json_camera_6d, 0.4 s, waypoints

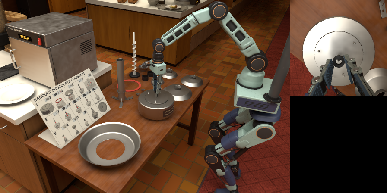R 72 -47 1460, -1 84 54, -44 -49 75, 29. Base. Camera 923, 1 -84 -54
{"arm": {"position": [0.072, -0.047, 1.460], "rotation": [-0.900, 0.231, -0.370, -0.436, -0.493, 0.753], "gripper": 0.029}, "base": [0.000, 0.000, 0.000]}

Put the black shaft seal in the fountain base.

{"arm": {"position": [0.071, -0.038, 1.466], "rotation": [-0.900, 0.230, -0.371, -0.436, -0.494, 0.752], "gripper": 0.020}, "base": [0.000, 0.000, 0.000]}
